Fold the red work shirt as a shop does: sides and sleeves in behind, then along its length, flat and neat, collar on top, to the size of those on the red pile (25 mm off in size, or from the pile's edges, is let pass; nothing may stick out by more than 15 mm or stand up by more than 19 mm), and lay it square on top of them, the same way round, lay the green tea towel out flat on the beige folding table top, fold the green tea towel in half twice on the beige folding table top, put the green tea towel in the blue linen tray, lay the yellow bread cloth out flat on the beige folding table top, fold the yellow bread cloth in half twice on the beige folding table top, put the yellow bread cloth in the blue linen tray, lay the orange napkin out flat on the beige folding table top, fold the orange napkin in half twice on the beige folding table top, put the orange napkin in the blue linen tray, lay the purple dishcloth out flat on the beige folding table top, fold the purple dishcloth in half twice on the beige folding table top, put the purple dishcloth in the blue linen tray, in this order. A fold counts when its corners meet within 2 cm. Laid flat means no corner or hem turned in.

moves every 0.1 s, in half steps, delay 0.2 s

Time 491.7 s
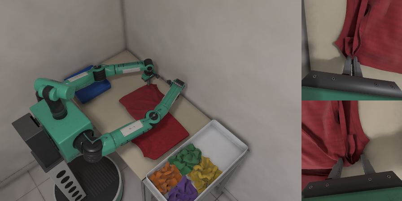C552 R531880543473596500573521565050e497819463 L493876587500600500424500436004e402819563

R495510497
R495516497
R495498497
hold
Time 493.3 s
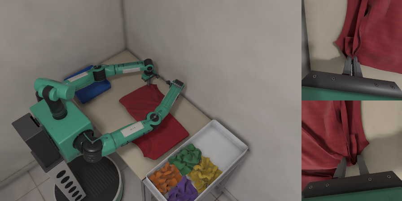C552 R530881542473596499572521566025e499820461 L493876587500600500424500436004e402819563

R491498493
R491500493500500500493
R491500493
R493500493500500500495
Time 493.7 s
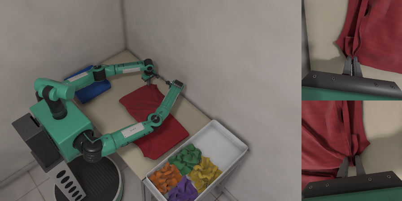C552 R529881541473596499572521566013e500821459 L493876587500600500424500436004e402819563

R493500493
R495502495
R493502495
R493502495
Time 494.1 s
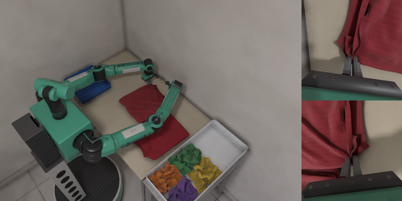C552 R528881540473596499572521566008e501821457 L493876587500600500424500436004e402819563

hold
hold
hold
R495500497500502498500 L496496499
R495498497499502496500 L496494499
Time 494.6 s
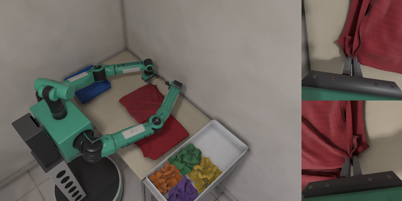C552 R528881540473596500572521566007e502822456 L493876587500600500424500436004e402819563

R497492496499500492500 L498490500
R500486498500500488500 L498488500
R500478500500500484500 L498486500
R500474502500502482500 L498484500
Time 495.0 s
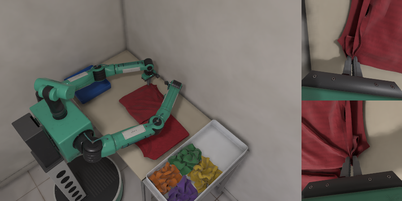C552 R528880540477597499573518565007e503821455 L493875588500600500424500436004e402818563

R500472502503502479500 L498482502502500498500
R502474502505500479500 L498482502505500493500
R504472501505500479500 L500482502507500491500
R503472504505500481500 L500484502507500493500
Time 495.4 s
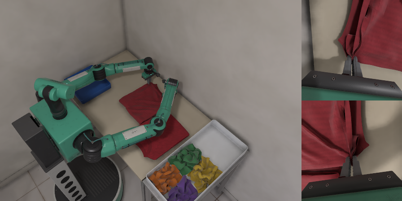C552 R528875540490600501576507565007e505819451 L494872588501600501424502436004e403817563

R503476504506500483500 L500484502505500493500
R502480502506502485500 L502486502505500493500
R502484502505502489500 L500490502
R500490500501500494500 L498494500502500498500
